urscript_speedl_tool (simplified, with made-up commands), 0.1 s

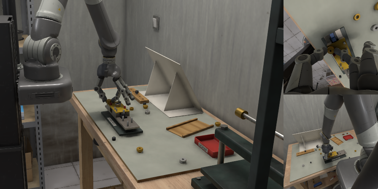R -141 602 1725, 0 100 0, 99 0 -15, 19, tips 0 -22 175, 30 108 170, 0 20 177, -30 99 175. Base. Camera 707, 1 32 95, 100 -3 0

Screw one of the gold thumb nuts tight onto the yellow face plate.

speedl(in_tool([0.000, 0.000, 0.000, 0.00, 0.00, 0.00]), a=5)
rq_move(215)
set_thumb([0.000, -0.025, 0.003])
set_index([0.000, 0.000, 0.000])
set_middle([0.000, 0.025, 0.004])
set_ring([0.000, 0.000, 0.000])
set_base([0.000, 0.000, 0.00])
